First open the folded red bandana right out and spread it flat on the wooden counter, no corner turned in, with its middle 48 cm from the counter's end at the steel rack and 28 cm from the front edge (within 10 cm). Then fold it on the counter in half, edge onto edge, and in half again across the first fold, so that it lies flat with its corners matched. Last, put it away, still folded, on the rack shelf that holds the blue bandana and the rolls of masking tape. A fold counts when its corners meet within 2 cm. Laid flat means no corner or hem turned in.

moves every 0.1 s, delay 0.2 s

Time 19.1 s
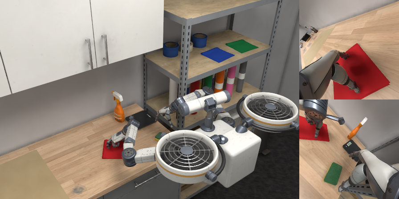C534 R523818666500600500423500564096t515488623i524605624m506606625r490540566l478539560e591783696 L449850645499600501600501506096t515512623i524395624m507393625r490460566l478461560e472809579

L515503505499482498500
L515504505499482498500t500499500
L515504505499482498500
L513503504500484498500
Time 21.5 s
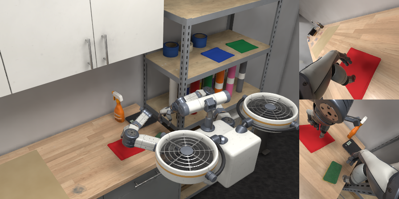C534 R524819666500600500423500564039t515519624i524573625m506573625r490540566l478539560e593784696 L468837649500600500600500503037t515479624i524428625m506427625r490460566l478461560e473783584

R503501501t500499500i500502500m500501500r500500501l500500501 L509498499500519500500l500500501
R502501501 L509498499500518499500i500498500
R502501501 L509498499501518499500
R502501501 L509498499501519500500
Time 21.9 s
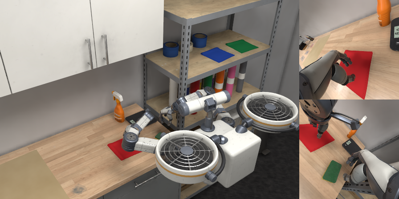C534 R526819667500600500423500564033t515523624i524571625m506571625r490540566l479539560e594784697 L472836648500600499597500475036t515478624i524428626m506428625r490460566l479461560e473785577

R502501501 L509498499500519500500
R502501501l500500499 L509498499500519500500
R502501501 L509498499500519500500
R503500501 L509498499500518500500
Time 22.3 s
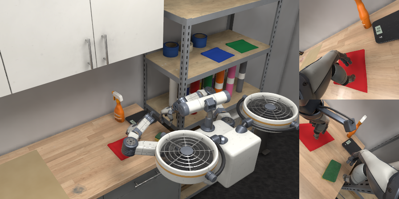C534 R526819667500600500423500564036t515522624i524572625m506572625r490540566l479539560e595785697 L476835648500600500586500449036t515479625i524428625m506428625r490460566l479461560e473787570

R503500501 L508498500500516500500
R502501501 L506499500500513499500
L504499499500509499500
hold
